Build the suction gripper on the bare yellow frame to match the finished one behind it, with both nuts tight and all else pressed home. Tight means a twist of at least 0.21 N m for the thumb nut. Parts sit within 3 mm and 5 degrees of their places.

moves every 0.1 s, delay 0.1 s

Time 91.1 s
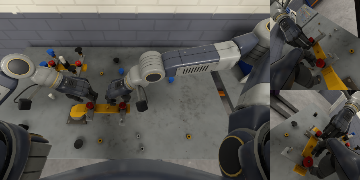C561 R485616298500600500400500499033t509521624i523569625m506570625r490541566l479539559e587551312 L450615298501600500400501498036t514476624i522421626m506430625r490460566l479460559e379580240 E500560

R512500477t508506500 L513501477i500507499e501502496
R526501490t504505500 L527501499t501500500i500501500m501507499e498501531
R520500511t501501500 L521500516m500501500e498499538
R506499527t499500500 L505499524e499498525
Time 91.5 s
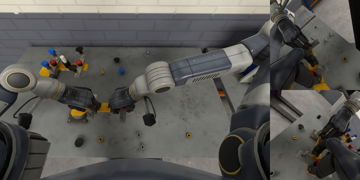C560 R491616291500600501400500499032t516523624i524570625m506570625r490541566l479539559e592550312 L456615291500600501400500498031t515476624i524431625m506430625r490460566l479460559e380582240 E500560

R501500536 L500500525i500499500e500498521
R504501535m498491498 L502500525t493498500
R499501518m499493498 L498500514t492494499
R491501497i498492499m500499500 L491500501t495493499
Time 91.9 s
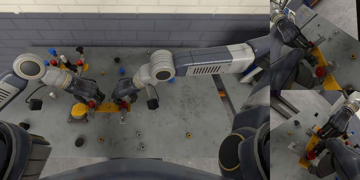C560 R493616303500600500400500499034t515524624i524575626m506570625r490541566l479539559e595552309 L457616301500600500400500498035t516479625i524430625m506430625r490460566l479460559e380580250 E500560

R490499489 L490499494t499498500
Ri500499500 Lt501500500
Lt502501500
R500500500
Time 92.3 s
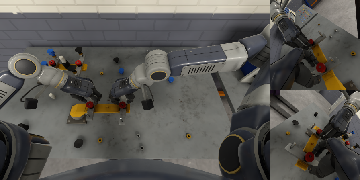C560 R489616300500600500400500499031t515523624i523569625m506570625r490541566l479539559e591551311 L453615300500600500400500498031t513476624i524430625m506430625r490460566l479460559e379581246 E500560

Ri500501500
hold
hold
L501499499
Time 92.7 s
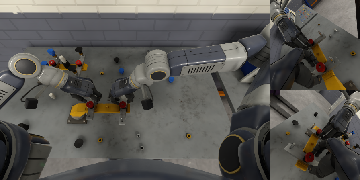C561 R488616301500600500400500499032t515524624i523570625m506570625r490541566l479539559e591551311 L453616300500600500400500499032t515477624i524430625m506430625r490460566l479460559e379581246 E500560

hold
hold
hold
R491500502 L491499505
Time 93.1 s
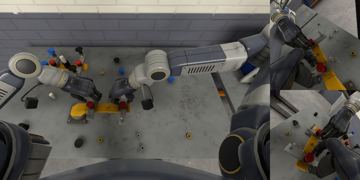C560 R489616301500600500400500499032t515524624i523571625m506570625r490541566l479539559e591551311 L453615300500600500400500499032t515477624i524430625m506430625r490460566l479460559e379581246 E500560

R484499502 L484499507
R491499492 L491500493
R501499480 L501501476e500500479
R502499472 L501500464i501506499e501500470
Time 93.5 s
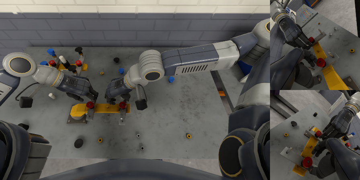C561 R485616298500600500400500499034t510521624i523571625m506570625r490541566l479539559e587551312 L450616298501600500400501498036t515477624i523422626m506430625r490460566l479460559e379581240 E500560

R501499469t506502500 L499500462i501510499e502501467
R513499475t508506500e511496494 L513500477i500509499e500501497
R527500489t504506500e530496483 L528500498i500501500m501507498e498500531
R520501511t500501500e524499486 L522500515i500498500m500502499
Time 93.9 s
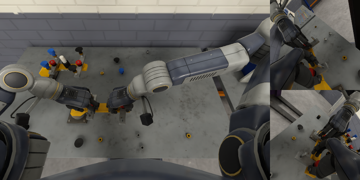C560 R492615291500600501400500499032t516523624i523571625m506570625r490541566l479539559e593549312 L456616291500600501400500498030t515477624i524433625m506429625r490460566l479460559e380582241 E500560

R505501527e508503496 L506500524
R501500537e504504498 L500499526m500499500
R502502537m498492498e505506498 L500499527t492498500m500499501
R489502522i499495499m499492498e487503508 L488500521t491493499
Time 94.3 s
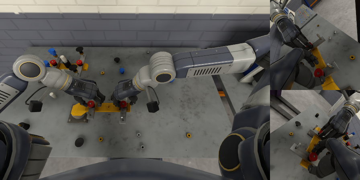C560 R492615301500600500400500498037t515523624i525577626m507573626r490541566l479539559e595550310 L457615300500600500400500498039t521484625i524430625m506430625r490460566l479460559e380581249 E500560

R474500500i499492499m500499500e469497518 L475500509t494492499
R480498483i500498500e476494513 L480499489t499498500
R496499474e493494503 L495499471t501500500
R501499471i500501500e497496501 L501500461
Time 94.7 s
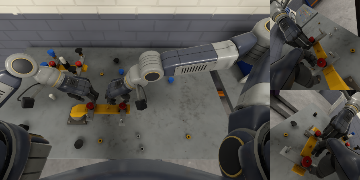C561 R485617299500600500400500499032t512523624i524570625m506570625r490541566l479539559e586551312 L450616300501600501400501498033t513476624i523425625m506429626r490460566l479460559e379581243 E500560

R500499470t506502500e493497502 L500500462i501508500
R513499476t509506500e511497494 L513500478i500506500
R527499489t505507499e530497483 L527500499i500501500m500506498
R520500510t501502500e525500487 L521500515m500502499
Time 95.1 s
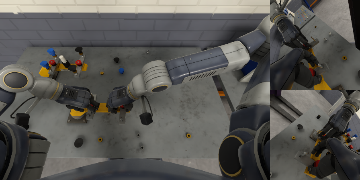C560 R489615291500600501400500499033t516523624i524570625m506570625r490541566l479539559e587548314 L454615290500600501400500498032t515476624i524431626m506429626r490460566l479460559e380582235 E500560

R505501527t499500500e508505496 L506499524
R501501537e505506498 L500500526m500499500
R502501535t499499500m498492498e505506498 L500500527
R489501521m499493498e487501508 L488500521t491493499
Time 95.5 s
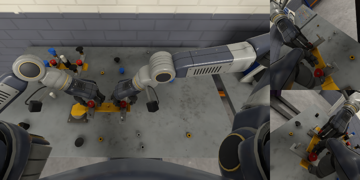C560 R492615303500600500400500499035t516524624i525576626m507571625r490541566l479539559e595550310 L457616301500600500400500498038t518482625i524430625m506429625r490460566l479460559e380581251 E500560

R475501500i499493499m500499499e470498517 L474500509t494492499
R481499483i500498500m500501500e476495512 L480499489t499498500
R496498474e493492502 L496499472t501500500
R501499471i500501500 L501500461
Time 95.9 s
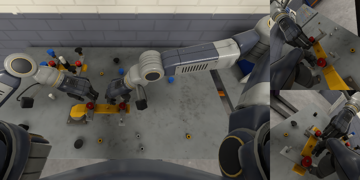C561 R485616298500600500400500499035t510521624i524570625m506570625r490541566l479539559e586547312 L450616298501600500400501498035t514476624i523423626m506429625r490460566l479460559e379582240 E500560

R500499470t505503500 L499499462i501508499
R513498477t507507500 L513500479i500506499m501506499
R527499490e530497484 L527500500i500501500m501507499e498498530
R521500511t500501500e524498486 L521500516m500502500e498496536
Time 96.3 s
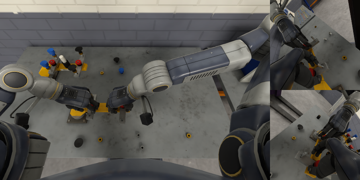C560 R491615291500600501400500499032t516524624i524571625m506571625r490541566l479539559e592546311 L456615291500600501400500498031t514476624i524431625m506430625r490460566l479460559e380583240 E500560

R506501527e508503496 L505501523e499497524
R501502536e506506498 L500500526i500499500m500499500
R502502536m498491499e504506498 L501499527
R489501521i498494500m499492499 L488499522t491494499
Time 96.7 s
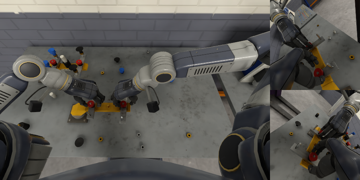C560 R492615302500600500400500498036t515524624i525577626m506572625r490541566l479539559e595547310 L457615301500600500400500498037t519482625i524430625m506430625r490460566l479460559e380581251 E500560

R475500501i498491500m500498500 L474500510t494493499
R480499483i500498500 L481500489t499498500e499500474
R495499474m500501500 L496499471t501500500e500500473
R501499471m500501500 L501499462e502502469
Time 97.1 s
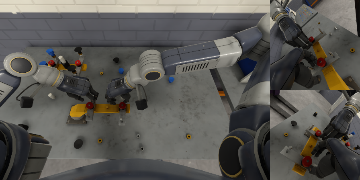C561 R485616298500600500400500499034t510521624i524570625m506570625r490541566l479539559e586546312 L450616299501600501400501497034t514476624i521424626m507430625r490460566l479460559e380582240 E500560

R501499470t506502500 L502499458i502506499e503503468
R513499475t509505500 L514499475i501509499e501501498
R527499488t507506500 L527499497i500503500m500507499e498500531
R520501510t501502500 L520500515i501500500m500502500e498499537
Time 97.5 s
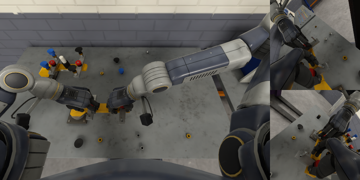C560 R492616291500600501400500499032t516523624i524570625m506570625r490541566l479539559e591544312 L456616291500600501400500498031t515476624i524431625m506429625r490460566l479460559e380583241 E500560

R505501528t499500500 L505501524i500499500e499498525
R501501537 L501500526m500499500
R501501541 L500501529t492500500
R488502525m497490498e487502508 L485501527t488500501
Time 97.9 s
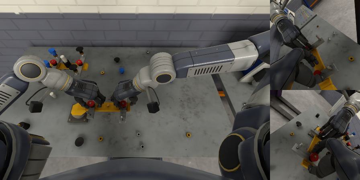C560 R492616302500600500400500498037t515523624i526578626m507573626r490541566l479539559e594548311 L458616300500600499400500499034t534479624i524430625m506430625r490460566l479460559e380582252 E500560

R474502507i497491499m499496499e469494516 L471501520t481499501
R481501488m500499500e476493512 L481500494t490496499
R497499476i500499500m501501500e493494503 L496499472t497499499
R502498470i500501500e496494501 L502498460t500499500
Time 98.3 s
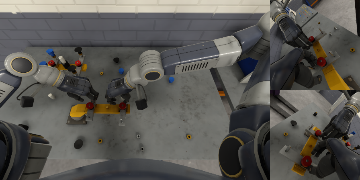C561 R485617298500600500400500499033t511522624i523569625m506570625r490541566l479539559e586545311 L450617299500600502400500497033t513477624i520429625m506429625r490460566l479460559e380583239 E500560

R501498469e494494502 L503499454
R514497472t508505500e510495494 L518499463i507506500
R526497482t509507500e528497484 L527499491i502505500m501507499
R519501509t502503500e524501487 L519500513i500501500
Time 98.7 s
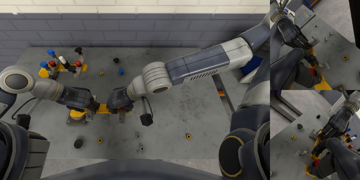C560 R491616291500600501400500499032t516523624i524570625m507570625r490541566l479539559e590542312 L456616291500600501400500498032t515477624i524430625m506429625r490460566l479460559e380584240 E500560

R504502530t499500500e509504496 L504501527m500501500
R500501538 L500501529
R501501540 L500500528t493500500
R489501523m498492498 L485500524t488499500
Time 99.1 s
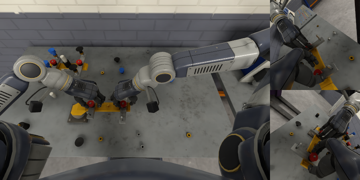C560 R492616300500600500400500498037t515524624i526577626m507574626r490541566l479539559e593544311 L457616299500600499400500499034t530479624i524430625m506430625r490460566l479460559e380583249 E500560

R475500503i498492499m499497500e470496516 L472500516e498497485
R481500486i500497500m500499500e475490511 L481500492t493496499e498498476
R496499475i500499500m500501500e492490502 L496499472t498499500e500501474
R502498470i500501500m500501500e496493500 L502498461i501500500e502503468
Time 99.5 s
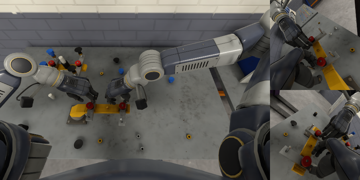C561 R485616298500600500400500499033t510522624i524569625m506570625r490541566l479539559e585542311 L450616299501600501400501497034t514477624i521425626m506430625r490460566l479460559e380583240 E500560

R502499468i500501500e494495502 L502499457e503503467
R514499473t509505500e510496494 L514499472i502510499e501502496
R526499486t507507499e529497485 L527499494e497500530
R519500510t502502500e524500487 L520500514i500501500
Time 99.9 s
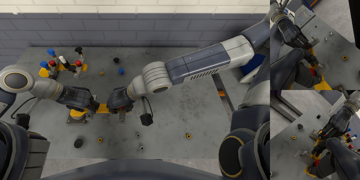C560 R491616291500600501400500499032t516524624i524570625m506570625r490541566l479539559e590540311 L456616291500600501400500498032t514477625i524430625m506430625r490460566l479460559e380584240 E500560

R505501528t499500500e509505496 L505501525i500499500
R501501538e505511499 L501501527
R505501540m498493499e509512497 L503500527
R507501528m499491498e507508497 L504500522
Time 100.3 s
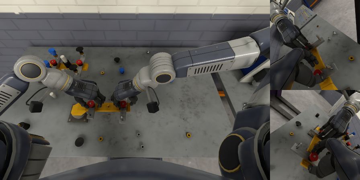C560 R492616300500600500400500498038t516524624i526578626m507575626r490541566l479539559e593543311 L458616299500600499400500499035t530480625i524430625m506430625r490460566l479460559e380583249 E500560

Ri498490499m500497499e504501498 Lt479496499
Ri499493499m499500500 Lt473493499
Ri499494499m500501500 Lt469489499
R499501500 L500500509t467486498
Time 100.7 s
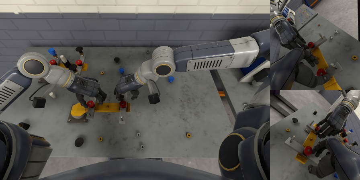C560 R493616305500600500400500499032t516524624i523572626m506570625r490541566l479539559e594544309 L458616301500600498400500498041t537486624i524430625m506430625r490460566l479460559e380582252 E500560

R492501495i500495499 L493500507t465484497
R487501489i500498499 L486500505t471492499
R489501482t500505499i501499500m500498500r500500499 L491500492t500491498i499505499m500505498
R495499479500498500500t500499500i501504501m500501500r500499500e490493504 L498499483500499500500t509492499i499507499m500507498r500500498l500500499
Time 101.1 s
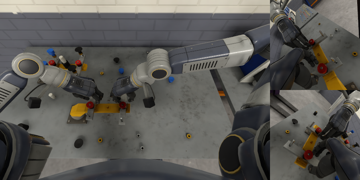C561 R489616301500600500400500499030t515524624i523567624m506570625r490541566l479539559e590543309 L454616300500600500400500498029t506474622i524430625m506430625r490460566l479460559e380583247 E500560

R499499483500487500500i501504501 L501498484500488500500t507494500i500505499m500504499r500499499
R500499493501477500500i501504500 L501499492501478500500t503502501i500498500m500498501l500501500
R500499499500482501500i500501500 L502499496500483500500t505505502i501495501m500494502r500500501
Lt506505501m500494501l500500501
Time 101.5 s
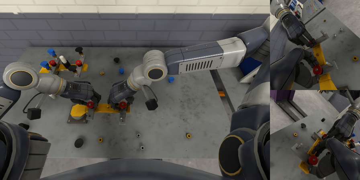C560 R488616297500600500403500476033t515523624i524572625m506571625r490540566l479539559e588548312 L454616297500600500403500477028t513475624i523432625m506432625r490460565l479461559e381585236 E500560

L502500500500498500500t503504501r500500501l500500501
Rt500503500i500497500m500497500 L501500500t501497500i500504500m500504500
Rt500512500i500489500m500489500 Lt500487500i500512500m500512500
Ri500488500m500489500 Li500513500m500512500
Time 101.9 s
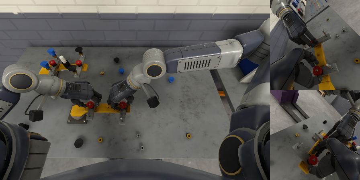C560 R488616297500600500403500476028t515525625i524568626m506567625r490540566l479539559e588549312 L454616297500600500403500475026t515475625i524434626m506434625r490460566l478461560e381585236 E500560

Rt500501500m500492500 Lt500497499i499500499m500499499
Rt501511496i499498498m500499498r500501499 Lt501487495i498503497m500501497r500500498l501500498
Rt502523491i498494496m499494495r500500497l500500497 Lt502475491i498508496m500507495r500500497
R501500499500501500500t503533487i498490495m499490494e499496500 L501499499500502500500t503470488i498513495m499512494l501500497e498496503
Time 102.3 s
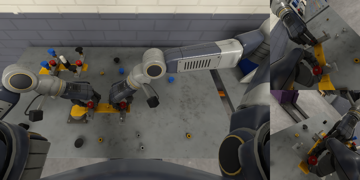C560 R488616297500600500403500476022t516527624i524563625m506564625r490540565l479539559e589549312 L454616297500600500403500475022t515473624i524435625m506436624r490460564l479461558e381585236 E500560

R500499499500510500500i498488496r500500497e496476498 L502499499500511500500t503472489m499511495r500500497l501500497
R500499499501521500500t502530489i498487496m500487495r500500497l501501498 L502499499500521500500t503471489i498515495m499512495r500500497
R500499499501527500500t503529489i498487496l501501498e493473497 L502498499500526500500m500511496r500500497l500500498
R500499499500528501500r500500497l501501498e498499501 L502499499500528500500t500471489r500500497l500500498
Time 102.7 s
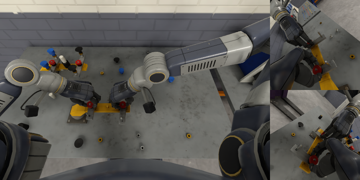C560 R489616297501600500400501501020t512529624i524562624m507565625r490540561l479540555e586537311 L454616297500600500400500500019t519471624i524436625m505437624r490460561l479461555e380583244 E500560

R501500500500531501500t508530489i498489496m499485494r500501497l500500498e500527506 L502499499500532500500t498472489l500500498
R501500501500535500500e497546511 L502499498500535500500t495472489r500499497l500499498
R501499501500538500500t513529489m498484493r500501497l500500498 L502499499500538500500
R501499502501544500500 L502499499500544500500t490473489l500499498
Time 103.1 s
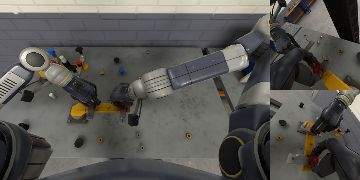C560 R488617296500600499412501548019t508530623i524561624m507567625r490541558l479540553e583552315 L454617297500600500413500548017t526470623i524436625m505439623r490459558l479460553e381581260 E500560

R501500502501549500500 L501499499500548500500e512477553
R501499501501536500500t515528489r500501499l500501499 L501499500500534500500t484475490i498515495r499499499l500499499e508474538
R502499502501516500500 L501499500500515501500t480476490
Rt519528489m500483492r500501499 Lt489477491i498513496l500499499
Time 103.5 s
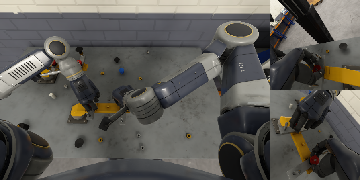C560 R488616296499600500444500583018t506530623i525560624m505566625r490542557l478541551e568557319 L454616296500600499445501583012t529465622i524438624m504438624r490458557l478459551e384574274 E500560

Lr500498499
Rt517525491i497492497m500485493r500501499 Lt494478491r500499499
Rt508511498i499497499m500493498 Lt492484494i498507497m501508497r500500501l500500501
Rt499500500i500501500m499500500r500500501 Lt490498499i499499499m501500499r500501504l501501503
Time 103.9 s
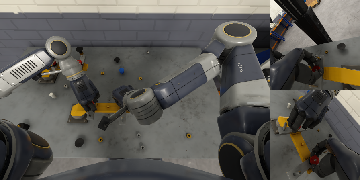C560 R488616297499600500444499583018t506530623i525560624m506567625r490542556l478541551e568557320 L454616297500600500446500584011t529464622i524439624m505437624r490457556l478459551e384574275 E500560

Rt500498500i500502500m499502500r500499501 Lt489511502i500492501m501493501r500502509l501502507
Rt501497500i500504500m500503500 Lt488513502i500491501m501492501l500502505
Rt501497500i500503500m500505500 Lt486515502i500492501m501492501l500501503
Rt504495500i500506500r500499502l500500502 Lt489509501i500497501m501496501r500500502l500500502
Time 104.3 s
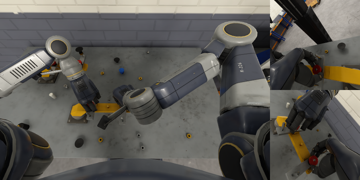C560 R488616297499600500445499584026t506526623i526564624m505570625r490541557l478541551e568557319 L454616297500600500445500584032t518477624i524429625m506429625r490460565l478461557e384574275 E500560

Rt506496501i499506501m501501500r499501504l500499503 Lt496502500i500499500m500499500
Rt507497501r500499506 Lt500498500m500501500r500500501
Ri499503501r500499503l501498505 Ll501500501
R501499498500499500500t503500500r500500502l500500503 L501499499500498500500l501500501
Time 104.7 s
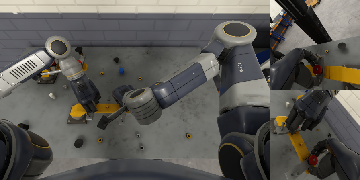C560 R488616297500600500445499584033t512522624i525570625m506571625r490541562l478540554e567557319 L454616297500600500445500584035t514479624i524429625m506428625r490460566l478461558e384574275 E500560

R501500499500483499500i499501500r500500502l500500503 L501500499500482500500t501499500e493501483
R501500499500462499500l500500502 L501500499500462500500l500500501
R502500498500455500500r500500502e553486482 L501499498500456500500e485506453
R502499498500459501500r500500502e539478483 L502498498500460500500
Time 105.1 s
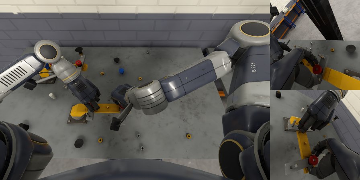C561 R488617296501600500419501559034t514522624i524571625m506571625r490541564l478540558e576555317 L454616297500600500419500558034t515478624i524428625m506429625r490460566l479461559e381575266 E500560

R501499499500463501500l501500501e522472486 L501499499500463500500
R500499501499465501500 L500500499500466500500
R500499501499467501500 L500500499500468500500
R500498501500469501500e507516499 L501499499501469500500e499499465
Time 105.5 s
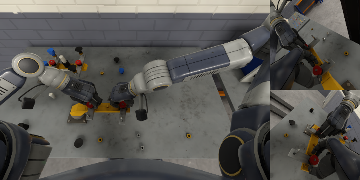C560 R488616297501600500400501502034t514522624i524571625m506571625r490541566l479540559e588544311 L454616297500600500400500502034t515477624i524428625m506429625r490460566l479461560e378577245 E500560

R500499500500472501500e506535502 L501499499501472500500
R501500499500482501500 L501499499500483500500
hold
hold
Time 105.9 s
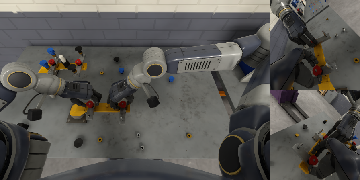C560 R488615297500600500403500476034t514522624i524571625m506571625r490541566l479540559e589553312 L454615297500600500403500475034t515477624i524428625m506429625r490460566l479461560e378576237 E500560

Rt501504500i500496500m500495500 Lt500495500i500505500m500505500
Rt501511500i500489500m500488500 Lt500488500i500512500m500512500
Ri500489500m500488500 Lt500488500i500512500m500512500
Rt500502500i500494500m500496500 Lt500498499i500504500m500502500
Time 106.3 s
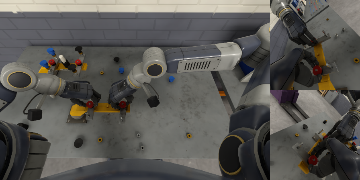C560 R488615297500600500403500476024t515526624i524565626m506565626r490541566l479540559e589553312 L454615297500600500403500475023t515474625i524435626m507436626r490460566l479461560e378576237 E500560

Rt501511497i499498498m500496497r500500499l500500499 Lt501489496i499501498m499501498r500500499l500500499
Rt503523492i498493496m499491494r500500497l500500497 Lt503477491i498507496m499506495r500500497l500500497
Rt503531488i498489495m499487493 Lt504468488i498512495m499512494l501500497
Rt503529489i498488496r500500497 Li498513496m500511495r500500497
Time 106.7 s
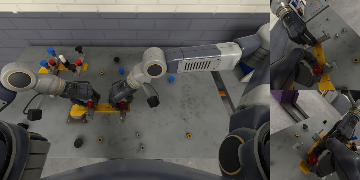C560 R489615297500600500403500476021t515528624i524564625m506564625r490541563l479540557e590553312 L454615297500600500403500475021t515472624i524435625m506437624r490460564l479461557e378576236 E500560

R500499498500503500500t503530489i498485496m500486494r500500497l501500498 L502499499500503499500i498515495m500512495r500500497l501499498
R500499499500515500500t503529489m500485494l501501498 L502499499500515499500t503470488l501499498
R500499498500527500500r500500497l501501498e501486499 L502499498500527500500r500500497l500500498e500498529
R501499498500532500500t505530488l500500498e500506500 L502499498500533500500r500500497l500500498
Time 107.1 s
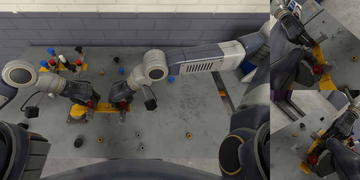C560 R488616297501600500400501496020t511528624i525563625m506564625r490541560l479540555e590549312 L454616297500600500400500495020t518471624i524435625m506438624r490460561l479460555e378576242 E500560

R501500499500536500500t508529488i497487495r500501497l500500498e497534503 L503499498500538500500e502497542
R501499499501541500500t511529489l500500498e487551507 L502499497500542500500t496471489m500509496r500499497l500499498
R501499500501545500500t514528489m499484493r499501498l500501498 L502499496500545500500t491471489l500499498
R501499500501549500500t517528490r499501498 L501499496500549500500e514492554
